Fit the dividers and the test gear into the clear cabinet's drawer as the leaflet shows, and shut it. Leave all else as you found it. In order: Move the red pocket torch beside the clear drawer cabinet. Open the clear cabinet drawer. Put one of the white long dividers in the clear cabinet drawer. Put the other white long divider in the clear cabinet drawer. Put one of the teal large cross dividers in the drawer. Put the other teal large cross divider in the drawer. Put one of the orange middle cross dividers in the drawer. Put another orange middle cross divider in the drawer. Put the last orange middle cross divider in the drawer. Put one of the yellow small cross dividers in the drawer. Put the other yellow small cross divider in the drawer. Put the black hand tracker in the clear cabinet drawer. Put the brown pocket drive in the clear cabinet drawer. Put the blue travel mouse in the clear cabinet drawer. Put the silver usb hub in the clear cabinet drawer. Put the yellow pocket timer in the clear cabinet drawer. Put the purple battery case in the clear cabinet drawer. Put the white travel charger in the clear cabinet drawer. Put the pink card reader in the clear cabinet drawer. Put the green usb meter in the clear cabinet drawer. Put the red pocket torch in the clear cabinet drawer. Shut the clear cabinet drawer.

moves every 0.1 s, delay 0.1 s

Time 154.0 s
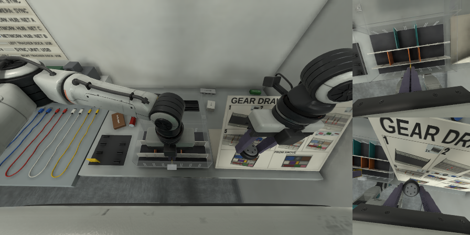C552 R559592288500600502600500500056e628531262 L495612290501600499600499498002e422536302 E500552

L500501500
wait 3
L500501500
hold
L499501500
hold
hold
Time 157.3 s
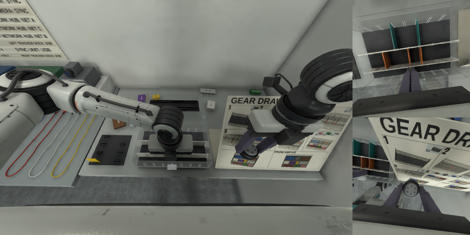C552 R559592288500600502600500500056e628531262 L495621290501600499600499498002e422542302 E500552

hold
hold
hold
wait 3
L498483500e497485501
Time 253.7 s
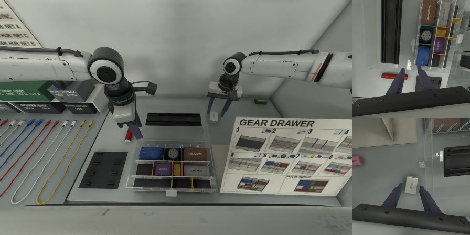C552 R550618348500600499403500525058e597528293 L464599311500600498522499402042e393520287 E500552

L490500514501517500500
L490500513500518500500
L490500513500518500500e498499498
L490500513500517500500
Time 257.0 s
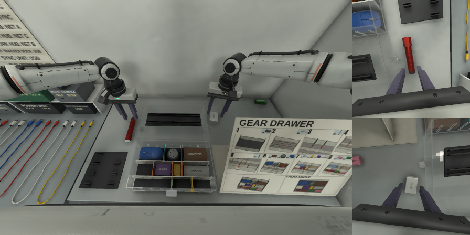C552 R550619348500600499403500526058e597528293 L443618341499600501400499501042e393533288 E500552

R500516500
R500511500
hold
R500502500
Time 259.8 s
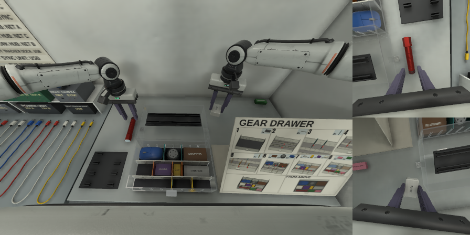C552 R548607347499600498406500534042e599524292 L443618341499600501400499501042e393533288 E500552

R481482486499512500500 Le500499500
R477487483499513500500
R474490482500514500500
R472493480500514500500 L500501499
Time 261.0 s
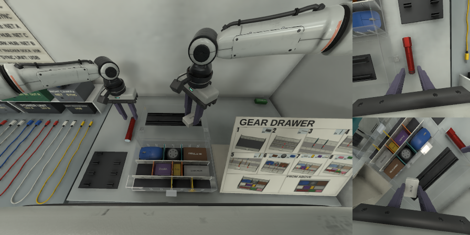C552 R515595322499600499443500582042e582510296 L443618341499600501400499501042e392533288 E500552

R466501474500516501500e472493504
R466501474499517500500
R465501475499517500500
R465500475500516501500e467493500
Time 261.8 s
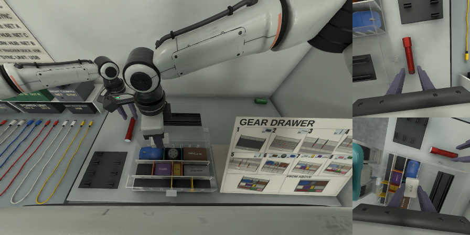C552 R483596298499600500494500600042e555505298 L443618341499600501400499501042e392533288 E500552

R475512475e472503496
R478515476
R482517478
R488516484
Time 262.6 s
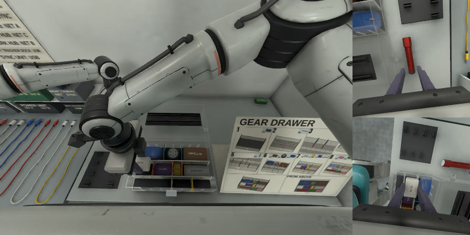C552 R468607282498600500501500600042e536510296 L443617341499600501400499501042e392533288 E500552

hold
hold
hold
hold
R501508500499501499500e497501499
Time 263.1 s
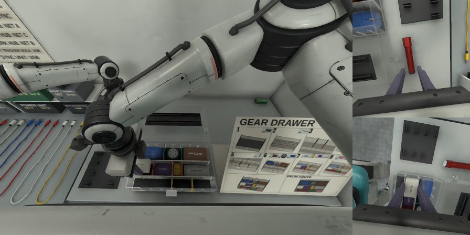C552 R468609281498600500501500600042e535511296 L443617341499600501400499501042e392533288 E500552

R502515500
R501515499
R500511499
R500506499
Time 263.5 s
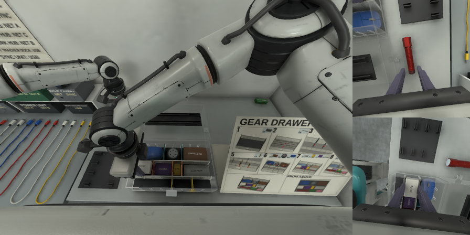C552 R468615281499600499502501600042e534513296 L443617341499600501400499501042e392533288 E500552

hold
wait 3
R500501500500500500514
R500501500500500500505
hold
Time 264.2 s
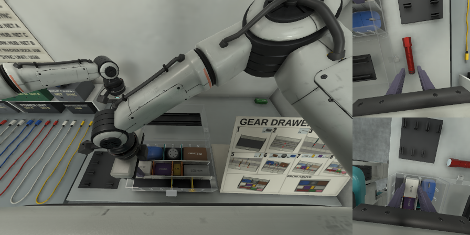C552 R468615281499600500502500600042e533513296 L443617341499600501400499501042e392533288 E500552

hold
hold
hold
hold
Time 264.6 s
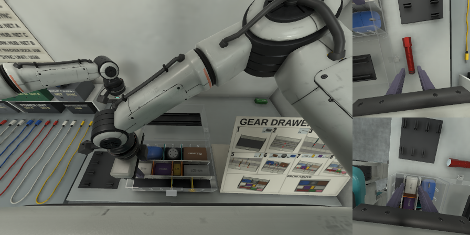C552 R468615281499600500503500600047e533513296 L443617341499600501400499501042e392533288 E500552

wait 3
R501493501
R501484501
R501480501
R503480501499501500531
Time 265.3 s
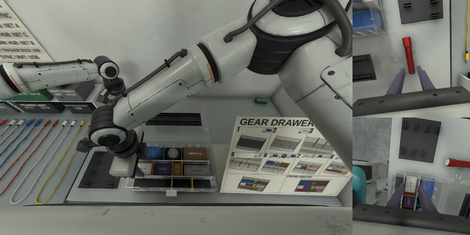C552 R468613282499600500502500600047e534512296 L443617341499600501400499501042e392533288 E500552

R508480506499504500500
R513480510499508500500
R518481512498510500500e523487502
R522483514498510500500
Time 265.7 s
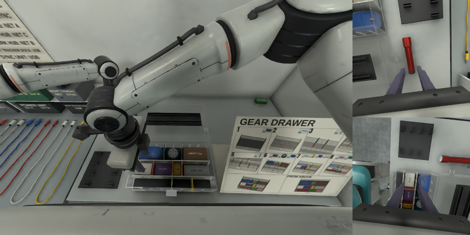C552 R472603284498600499509501600047e541507296 L443617341499600501400499501042e392533288 E500552

R528488517497513499500
R533493520497516497500
R538496523497516497500
R540498523497516497500e536497499
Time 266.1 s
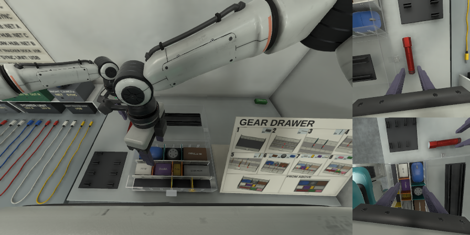C552 R484598291499600495529505596078e554504297 L443618341499600501400499501042e392533288 E500552

R542498524497517497500
R541497524497517497500
R541498524497517497500e533500495
R541499524497517497500
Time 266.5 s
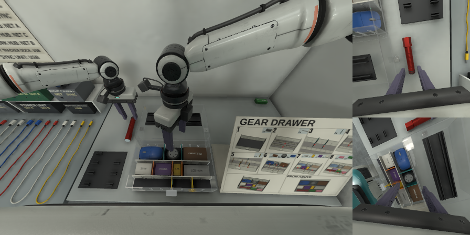C552 R500596301501600491549507587078e570504297 L443617341499600501400499501042e392533288 E500552

R540497524497516497500
R540497524497516497500e526501493
R540498524498517498500
R540498524498517497500
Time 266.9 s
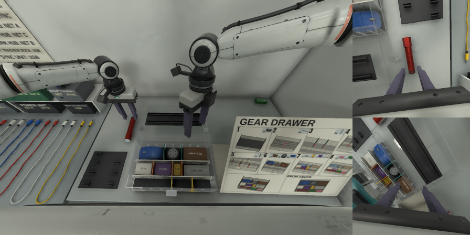C552 R520595312501599485572509568078e584505294 L443617341499600501400499501042e392533288 E500552

R541498525497516497500
R540498525497516497500e515503494
R541499522497517497500
R541500519498516497500
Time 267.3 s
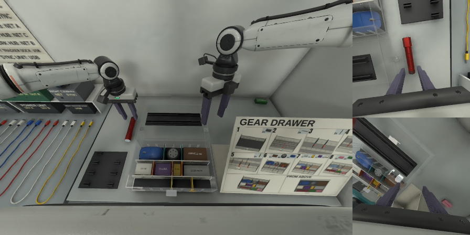C552 R536595322500598481586509550078e593507291 L443617341499600501400499501042e392533288 E500552

R541502514498513497500
R541503509498510497500
R541505505498509497500
R542506502497508497500
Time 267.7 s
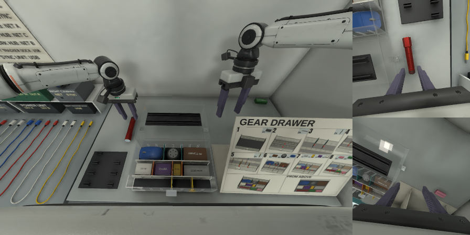C552 R557595329499597477596507527078e600510288 L443617341499600501400499501042e392533288 E500552

R541505502497508497500
R541505502498508497500
R542505501498508497500
R541506501498509497500
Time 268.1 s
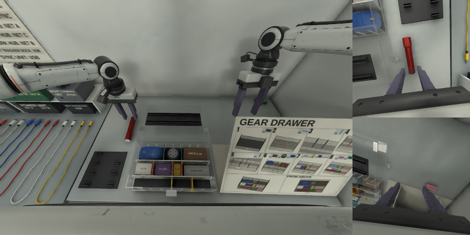C552 R573597330500596473599505516078e607514284 L443617341499600501400499501042e392533288 E500552

R538508500497509497500e511514495
R534510498497508497500
R528515495
R521520492500501499500
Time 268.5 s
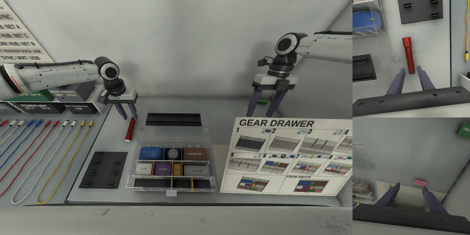C552 R592602330499595469600501501078e612520281 L443618341499600501400499501042e392533288 E500552

R516525489
R512527488
R511528488e511516490
R510526489
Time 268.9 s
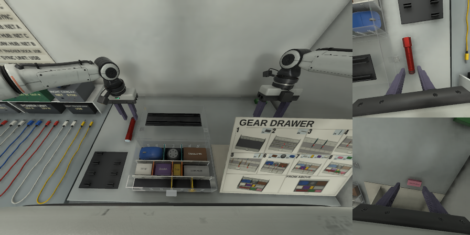C552 R599610326500595469600500500078e616524278 L443618341499600501400499501042e393533288 E500552

R506516493
R502504498
hold
hold
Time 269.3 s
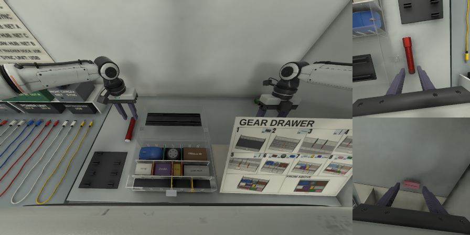C552 R603619322500595469600500500078e619528276 L443618341499600501400499501042e392533288 E500552

R500500500
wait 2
R501510496500502500500
R502520493500504500500
R502520493500503500500
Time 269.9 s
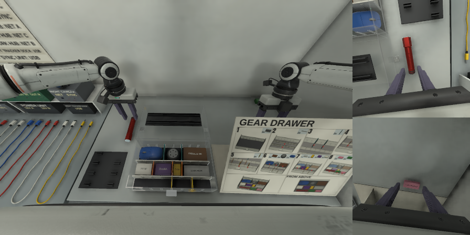C552 R603620322500595469600500499078e619529275 L443618341499600501400499501042e393533288 E500552

R500514496
R499507498
R500502499
hold
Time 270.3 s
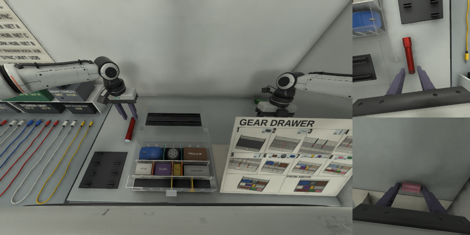C552 R603627319499595469600500496078e620532275 L443618341499600501400499501042e393533288 E500552

hold
hold
R500500500500500500494
hold
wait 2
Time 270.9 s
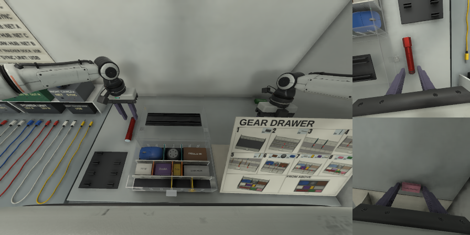C552 R603627319499595469600500496078e620532275 L443618341499600501400499501042e392533288 E500552

R500500500500500500494
R500500500500500500494
R500500500500500500494
R500500500500500500494
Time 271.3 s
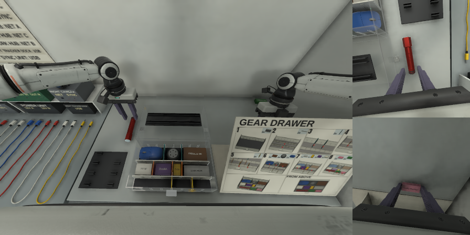C552 R603627319499595469600500496064e620532275 L443618341499600501400499501042e392533288 E500552

R500500500500500500494
hold
R500500500500500500494
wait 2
R500489504
R499476509
R493467512
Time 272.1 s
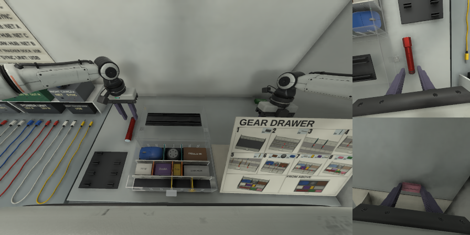C552 R603625320499595469600500496063e620531275 L443618341499600501400499501042e392533288 E500552

R487463513e492484508
R482463513
R478467512
R472474508499500498500
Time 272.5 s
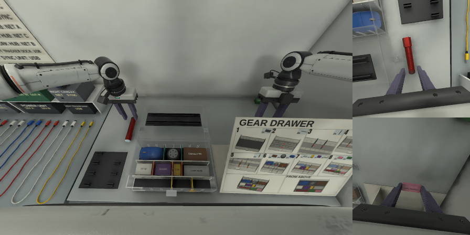C552 R598610326499595469600500496063e617525277 L443618341499600501400499501042e393533288 E500552

R467481505500500497500
R462487502500499497500e483489513
R460491499500499497500
R459492499500500496500
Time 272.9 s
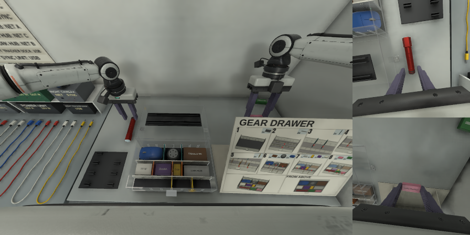C552 R584600328503595469600496497063e611520282 L443618341499600501400499501042e392533288 E500552

R458492499500500496500
R458493499499499497500e475492516
R459493498499499497500
R459493496500500497500
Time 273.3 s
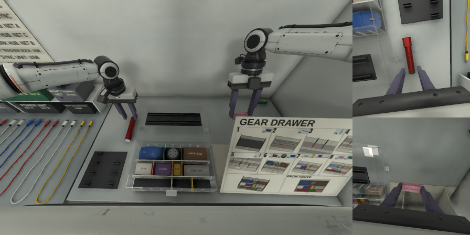C552 R566597328509595469599490498063e601517289 L443618341499600501400499501042e392533288 E500552

R460495491500500497500
R463496485500500495500
R466498478500500494500e476491507
R467499472500500494500
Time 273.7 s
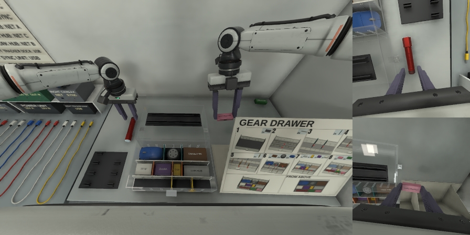C552 R548595324515594469599483498063e590515295 L443618341499600501400499501042e393533288 E500552

R468499468499500493500
R468499468499500493500
R469500468500500494500
R472500467500500494500e472494504
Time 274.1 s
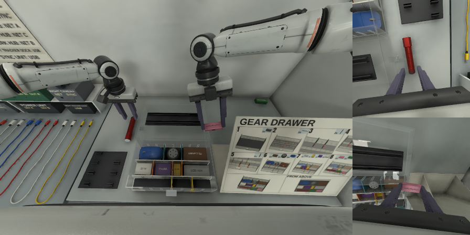C552 R534594311526591469596472498063e579511297 L443617341499600501400499501042e392533288 E500552

R476501465499500494500
R483503463
R491504461
R497505459e500494498
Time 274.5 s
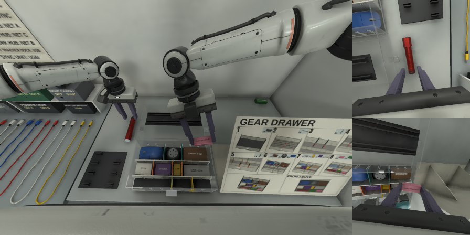C552 R523594295533589469593464499063e569509299 L443617341499600501400499501042e393533288 E500552

R500506459
R502507461
R502508465
R501509475
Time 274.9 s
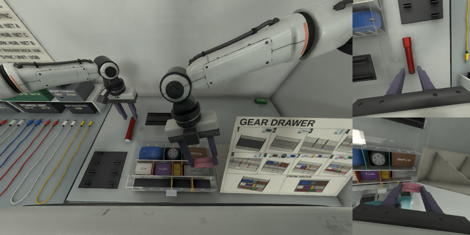C552 R523597277533589469594465499063e569507298 L443617341499600501400499501042e393533288 E500552

R501510484
R501511490
R501511494
R501506497
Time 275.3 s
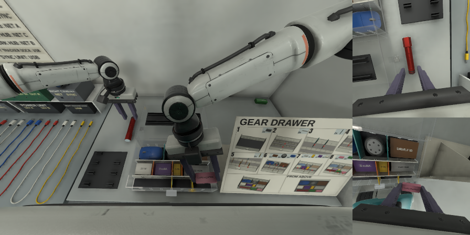C552 R523602269533589468594465498063e568509299 L443617341499600501400499501042e392533288 E500552

hold
R500500500
hold
hold
R500505500500500499500
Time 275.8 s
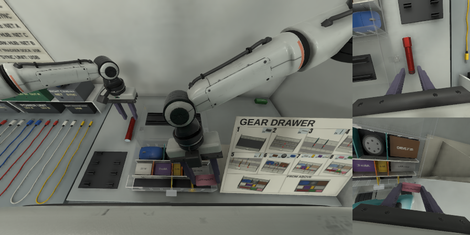C552 R524603268533589468594465499063e568510299 L443617341499600501400499501042e392533288 E500552

R500510500
R500512500
R500511500
R500510500
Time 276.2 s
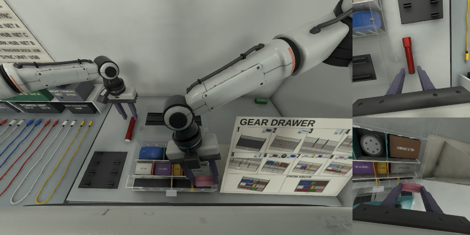C552 R524607268534589468593464499063e566512300 L443617341499600501400499501042e392533288 E500552

R500509501
R500506501
hold
hold
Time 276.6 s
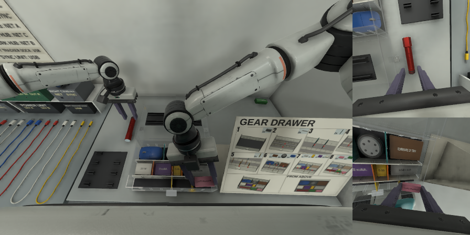C552 R524610268534589468593464499063e565514301 L443617341499600501400499501042e392533288 E500552

hold
hold
R500500499e497496499
R500500498
hold
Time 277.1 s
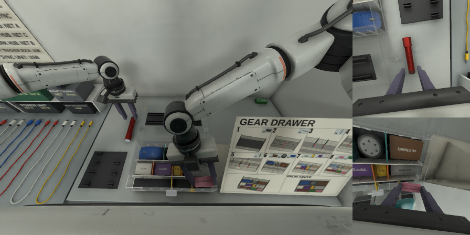C552 R524611268533589468593464499063e565513300 L443617341499600501400499501042e392533288 E500552

hold
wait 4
R500500501
hold
hold
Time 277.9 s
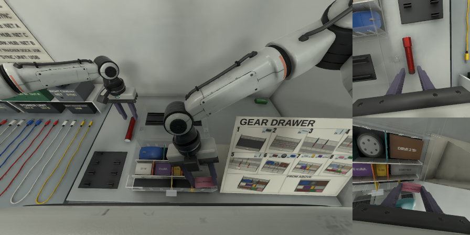C552 R524611268533589468593464499063e565513300 L443617341499600501400499501042e392533288 E500552

hold
hold
hold
R500500500500500500514
R500500500500500500505
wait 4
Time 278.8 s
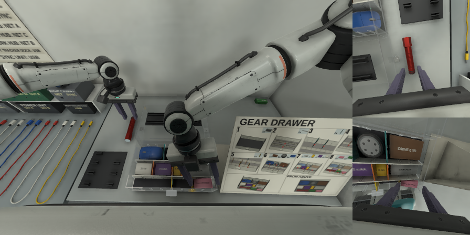C552 R524611268533589468593464499076e565513300 L443617341499600501400499501042e392533288 E500552

hold
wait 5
R497492502
R494485504
R493482505
